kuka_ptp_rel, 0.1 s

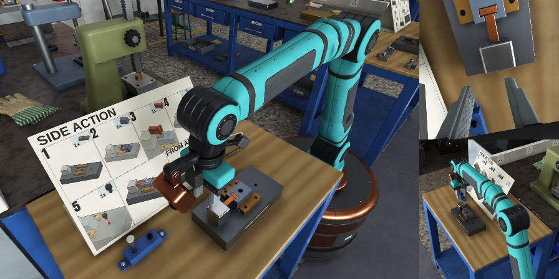R joints 25 19 78 -1 84 -1, 767 -337 127, -1 0 -100, 40 92 -1, 38. Base. Camera 1114 -205 603, -72 -27 -64, -36 93 3

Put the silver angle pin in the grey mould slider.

PTP_REL {A1 0.43, A2 2.27, A3 -3.45, A4 -0.01, A5 1.17, A6 -0.44}
